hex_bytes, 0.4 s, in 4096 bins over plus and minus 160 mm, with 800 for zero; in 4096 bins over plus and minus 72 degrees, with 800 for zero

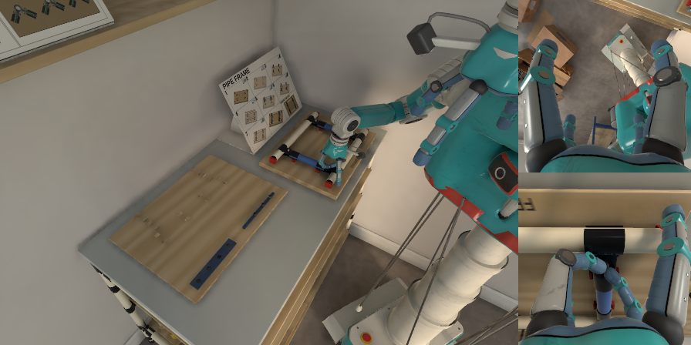R 260 767 815, -6 100 3, -98 -5 -21, 3, tips 0 -7 110, 82 0 119, 0 9 112, -81 0 120. L 248 225 291, 0 100 0, -45 0 89, 126, tips 0 73 123, 73 0 123, 0 -73 123, -73 0 123. Base. Camera 1616, 0 70 72, 100 0 0

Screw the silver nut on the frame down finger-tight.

7FA8007E580380081DFFF8007898757DA8008148008D18F9800800802800800800800800800000800800800800800800800800800800800800800800800
